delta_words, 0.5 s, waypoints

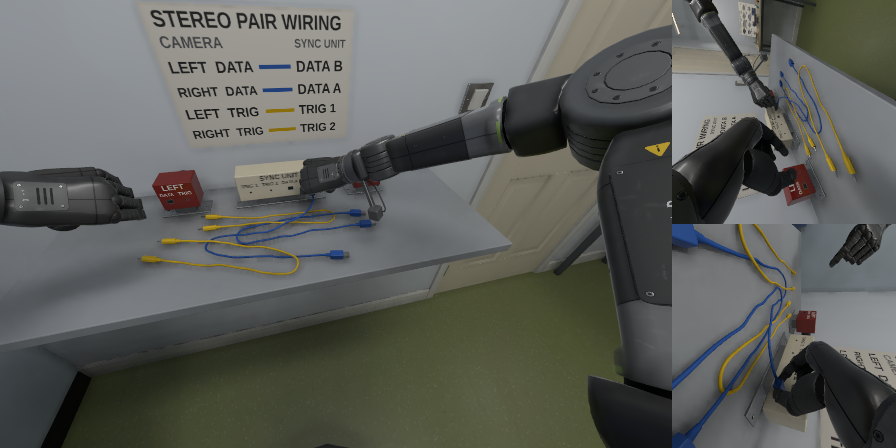R -53 341 526, -26 67 70, -95 -4 -31, 2, tips 15 35 124, 17 59 125, 7 45 62, -10 44 56, -22 42 51. L -342 262 311, -17 70 69, -97 1 -25, 10, tips 15 -29 124, 15 -65 125, 6 -44 74, -10 -40 66, -22 -39 60. Base. Camera 396, 2 65 76, 100 -3 0

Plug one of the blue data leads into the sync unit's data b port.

R left 2 up 1 away 9 tipaway 0 close 2t504534484i506467483m500500501r500500500l500500500 L right 0 open 1t500500500i499499501m500500500r500500500l500500500 B500500500
